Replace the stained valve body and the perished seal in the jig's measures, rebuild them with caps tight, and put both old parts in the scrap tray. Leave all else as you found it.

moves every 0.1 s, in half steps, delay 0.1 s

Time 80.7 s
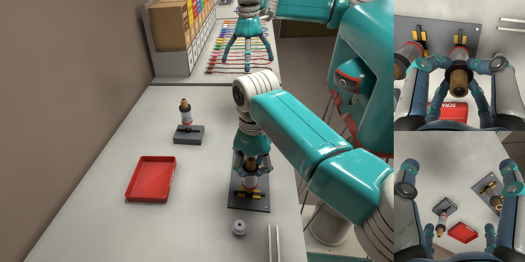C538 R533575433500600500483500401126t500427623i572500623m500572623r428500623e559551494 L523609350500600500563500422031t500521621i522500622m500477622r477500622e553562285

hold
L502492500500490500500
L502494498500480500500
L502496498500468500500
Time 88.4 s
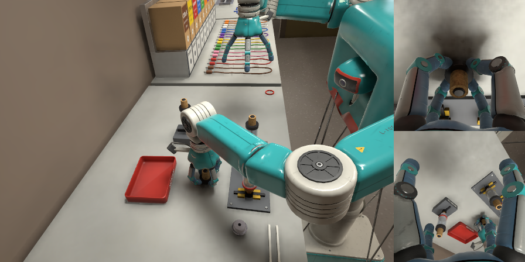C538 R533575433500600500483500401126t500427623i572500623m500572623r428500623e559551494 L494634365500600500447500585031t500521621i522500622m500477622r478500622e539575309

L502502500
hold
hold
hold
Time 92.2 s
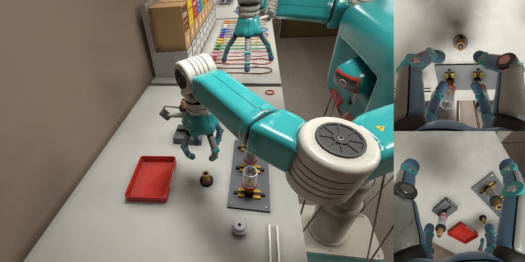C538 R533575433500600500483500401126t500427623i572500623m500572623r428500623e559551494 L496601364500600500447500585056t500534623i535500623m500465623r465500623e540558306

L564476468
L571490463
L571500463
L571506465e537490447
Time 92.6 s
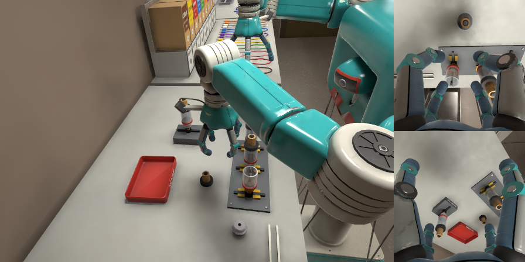C538 R533575433500600500483500401126t500427623i572500623m500572623r428500623e559551494 L509597357500600500447500585056t500534623i535500623m500465623r465500623e546556294

L566516470
L555532473
L537546482
L520552491
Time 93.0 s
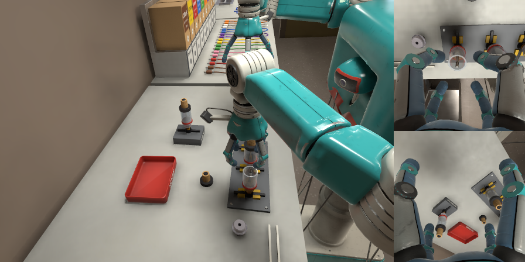C538 R533575433500600500483500401126t500427623i572500623m500572623r428500623e559551494 L522603350500600500447500585056t500534623i535500623m500465623r465500623e553557285

L509548497
L502540500
L500530500
L500520500
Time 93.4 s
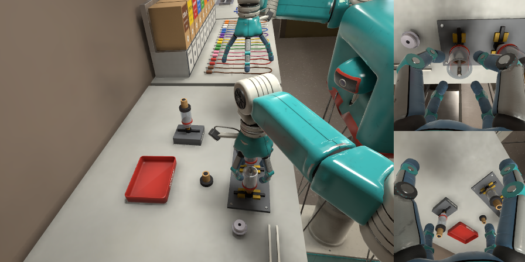C538 R533575433500600500483500401126t500427623i572500623m500572623r428500623e559551494 L523613350500600500447500585056t500534623i535500623m500465623r465500623e554562284

L500512500
hold
hold
L502496500
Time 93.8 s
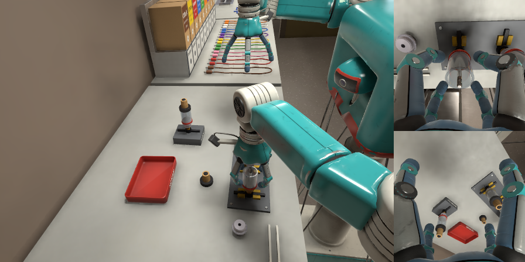C538 R533575433500600500483500401126t500427623i572500623m500572623r428500623e559551494 L523616350500600500447500585056t500534623i535500623m500465623r465500623e554563284

hold
Lt500491500i492500500m500509500r509500500
Lt500488500i488500500m500512500r512500500
Lt500488500i488500500m500512500r513500500
Lt500492500i488500500m500512500r512500500
Lt500499500i498500500m500503500r506500500
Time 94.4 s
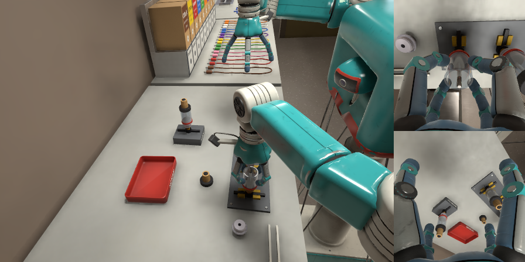C538 R533575433500600500483500401126t500427623i572500623m500572623r428500623e559551494 L523616350500600500447500585034t500523624i524500624m500475624r476500624e553563284

Lt500495498i494500497m500507497r506500497
Lt500488494i484500492m500516492r515500492
Lt500482491i475500487m500524487r523500487
Lt500482491i475500487m500525486r524500487
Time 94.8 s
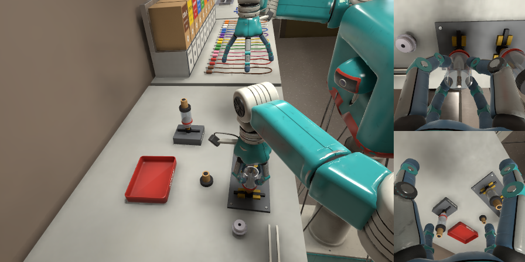C538 R533575433500600500483500401126t500427623i572500623m500572623r428500623e559551494 L523616350500600500447500585032t500522623i524500623m500477623r478500623e553563284

Li475500487
Lr522500488
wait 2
L502494500
L502490502
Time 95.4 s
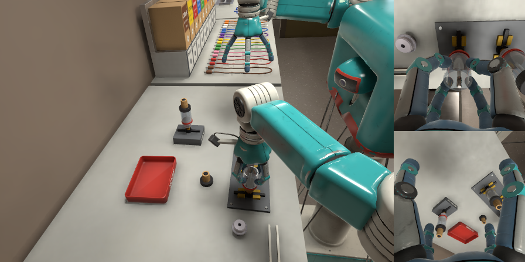C538 R533575433500600500483500401126t500427623i572500623m500572623r428500623e559551494 L523616350500600500447500585031t500521623i524500623m500477623r479500623e553563284

L500488502
L500490500
hold
hold
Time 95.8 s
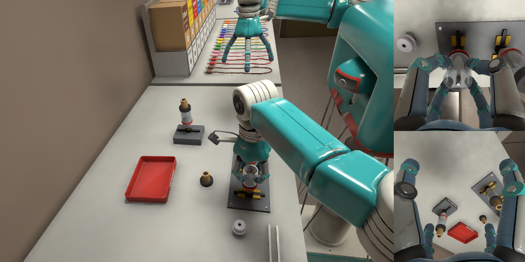C538 R533575433500600500483500401126t500427623i572500623m500572623r428500623e559551494 L523614350500600500447500585031t500521623i524500623m500477623r479500622e553562284

Lm501525487
Lm501525487r522500489
L502494500m501525487
L502488500m502525487
L502480500m502525487
L500472498m502525487
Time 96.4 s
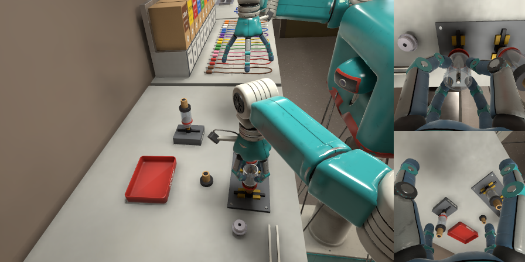C538 R533575433500600500483500401126t500427623i572500623m500572623r428500623e559551494 L523613350500600500447500585031t500521623i524500623m500477623r479500623e553561284

L501464496m502525487
L503456496m502525487
L503450496m502525487
L500438498m502525487
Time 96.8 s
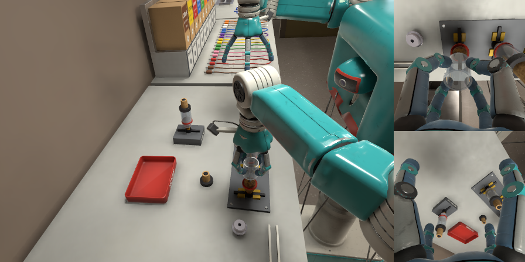C538 R533575433500600500483500401126t500427623i572500623m500572623r428500623e559551494 L523604349500600500447500585031t500521623i524500623m500477623r479500623e554557284

L494434497m502525487
L475446492i474500486m502525487
L456462487m502525487
L444480483m503525487
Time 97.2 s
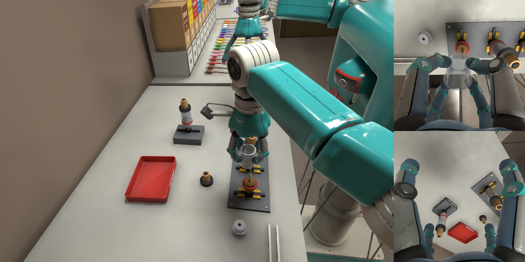C538 R533575433500600500483500401126t500427623i572500623m500572623r428500623e559551494 L517594348500600500447500585031t500521623i524500623m500477623r479500623e553553286

L438494482m503525487
L436498483m503525487
L434498485m503525487
L436500483m503525487
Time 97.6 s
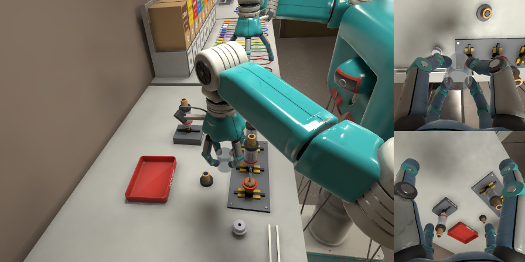C538 R533575433500600500483500401126t500427623i572500623m500572623r428500623e559551494 L503593344501600500447500585031t500521623i524500623m500477623r479500623e549554290

L440506484m503525487r521500489
L452524486m503525487
L469544489m503525487
L487558494m503525487
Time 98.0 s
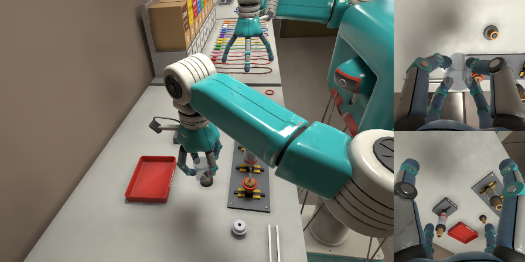C538 R533575433500600500483500401126t500427623i572500623m500572623r428500623e559551494 L492599341500600500447500585031t500521623i523500623m500477623r479500623e546557294

L498564500m504525487
L504564503m504525487
L504564501m504525487
L502558500m504525487
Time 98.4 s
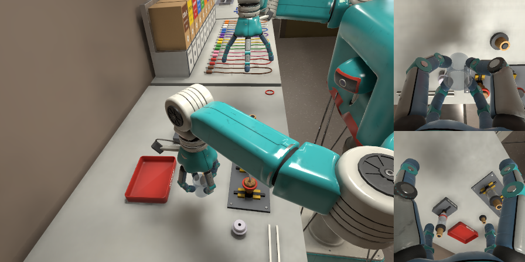C538 R533575433500600500483500401126t500427623i572500623m500572623r428500623e559551494 L492613341500600500447500585031t500521623i523500623m500477623r479500623e546564294

L502550502m504525487
L500538502m504525487
L502532500m504525487
L502522500m504525487r521500490
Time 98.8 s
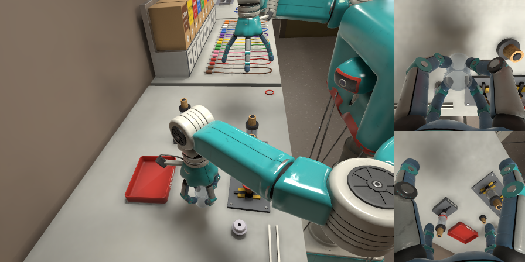C538 R533575433500600500483500401126t500427623i572500623m500572623r428500623e559551494 L492623342500600500447500585031t500521623i524500623m500477623r479500623e546568294

L500516500t501483492m504525487
L500508500t501483492m504525487
Lm504525487
L502496498t501484492m504525487
